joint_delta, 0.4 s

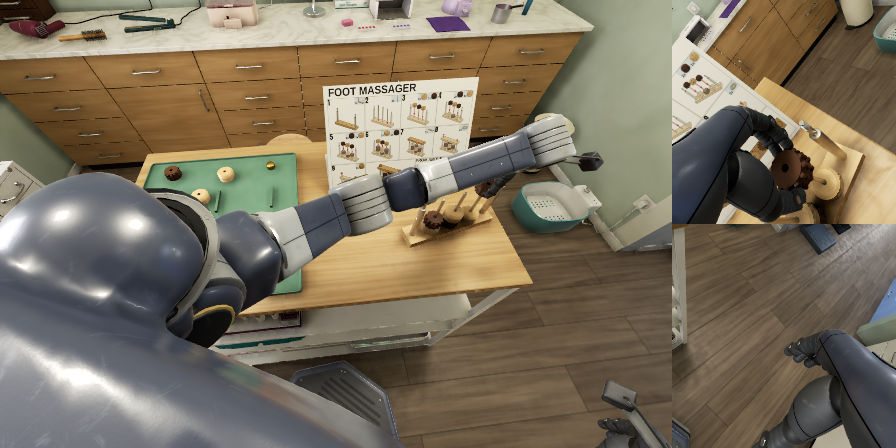R joints 35 -11 0 136 0 -100 0, 276 -330 939, -17 12 -98, 80 -56 -21, 96, tips 15 -12 123, 21 106 124, 4 106 125, -13 107 122, -28 104 102. L joints -13 68 -42 44 8 -83 59, 670 -22 1012, 0 0 -100, -95 -32 0, 41, tips 15 -17 124, 24 -74 125, 7 -74 125, -10 -43 56, -22 -42 51. Torso joints 647. Base. Head 33 56. Camera 93 39 1497, 47 31 -83, 55 -83 0

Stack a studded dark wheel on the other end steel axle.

L494455494471479561525485t501488498i499506499m500505499r500501500l501501501 B500500500 E500500
